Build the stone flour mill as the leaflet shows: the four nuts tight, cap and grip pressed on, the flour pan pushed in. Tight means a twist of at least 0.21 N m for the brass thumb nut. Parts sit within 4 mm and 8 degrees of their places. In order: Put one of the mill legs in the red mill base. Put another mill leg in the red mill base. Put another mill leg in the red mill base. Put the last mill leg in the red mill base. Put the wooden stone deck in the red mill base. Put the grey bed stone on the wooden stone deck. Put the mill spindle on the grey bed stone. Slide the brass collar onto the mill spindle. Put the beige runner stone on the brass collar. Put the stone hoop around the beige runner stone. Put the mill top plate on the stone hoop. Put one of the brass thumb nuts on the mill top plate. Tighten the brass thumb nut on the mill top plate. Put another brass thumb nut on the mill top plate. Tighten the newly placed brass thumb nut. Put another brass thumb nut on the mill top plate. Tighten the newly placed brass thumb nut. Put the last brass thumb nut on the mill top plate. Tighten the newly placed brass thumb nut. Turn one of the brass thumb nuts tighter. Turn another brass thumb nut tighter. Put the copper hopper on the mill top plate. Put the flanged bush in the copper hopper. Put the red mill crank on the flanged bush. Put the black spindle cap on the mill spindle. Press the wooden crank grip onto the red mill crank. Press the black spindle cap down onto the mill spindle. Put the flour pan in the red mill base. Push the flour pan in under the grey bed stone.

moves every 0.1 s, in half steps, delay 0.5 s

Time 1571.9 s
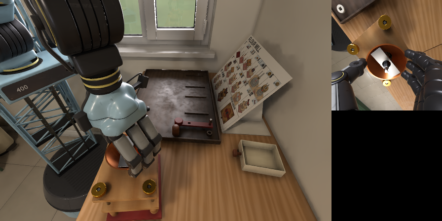C540 R470574306501600499580498440096t500439675i530550678m500559678r470550678e409434377

R500498503
hold
R500500500
hold
hold
R498502501
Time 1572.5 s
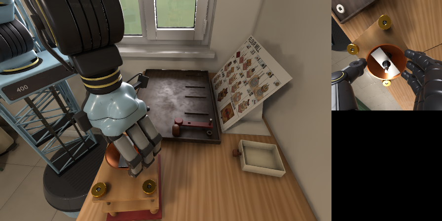C540 R470574306501600498580498440096t500439675i530550678m500559678r470550678e409434377

hold
R500502500
R500498500
hold
hold
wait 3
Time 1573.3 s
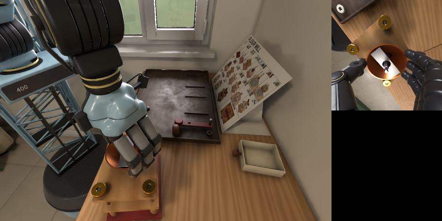C540 R470574306501600499580498440096t500439675i530550678m500559678r470550678e409434376

R500500500t500509500i500495500m500494500r500495500
Rt500500499i500499500m500499500r500499500
Rt500499500i500501500m500501500r500501500
Rm500501500r500501500
Rt500500501i500501500m500501500r500501500
Rt500499500i500501500m500501500r500501500
Rt500496500i500506500m500505500r500506500
Rt500493500i500514500m500508500r500514500
Rt500491500i500516500m500510500r500518500
Rt500490501i500515500m500511500r500515500
hold
Rt500497500m500503500
hold
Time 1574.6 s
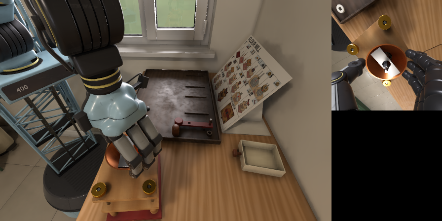C540 R470574306501600498580498440105t500435675i530554678m500563678r470555678e409434376

Rt500501500m500498500
hold
hold
hold
hold
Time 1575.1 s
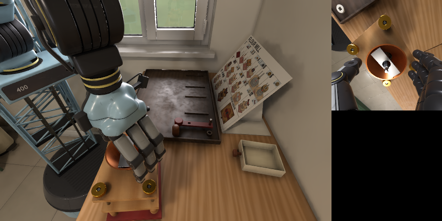C540 R470574306502600498580498440125t500426676i530572678m500574678r470572678e409434377

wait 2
R500498500
R500492500
R500482500
R500468500
R498456501
R497446503
R498448510501506502500
R498454523501516502500
R498466535501524502500
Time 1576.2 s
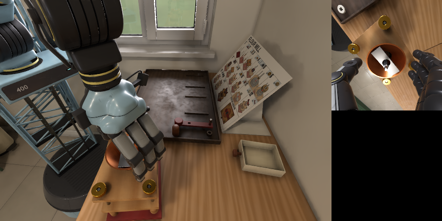C540 R470572306502600498580498440124t500426676i530572678m500573678r470572678e408433377

R496476542501530502500
R494484543501530502500
R493492539501528502500
R492494532501522502500
R494496521501514502500
